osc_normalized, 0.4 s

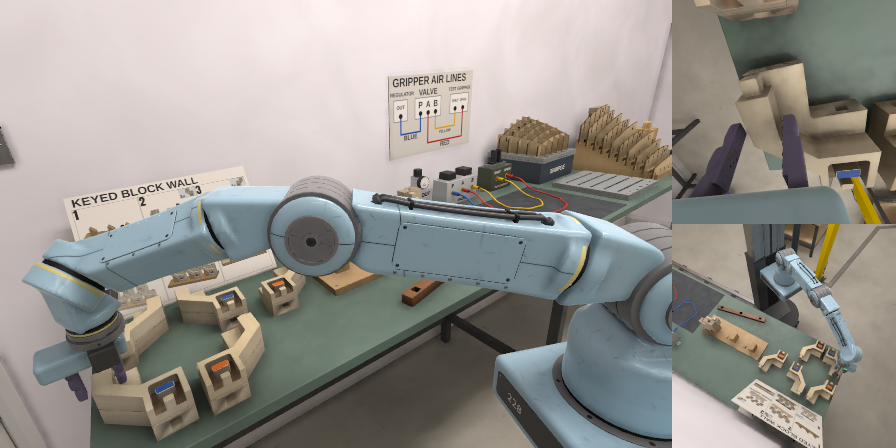R 773 -188 62, 7 -13 -99, -90 -44 0, 40. Camera 479 292 455, -13 -92 -37, -98 17 -8

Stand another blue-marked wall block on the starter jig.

[0.011, -0.005, -0.061, 0.012, 0.007, 0.000, -0.01]
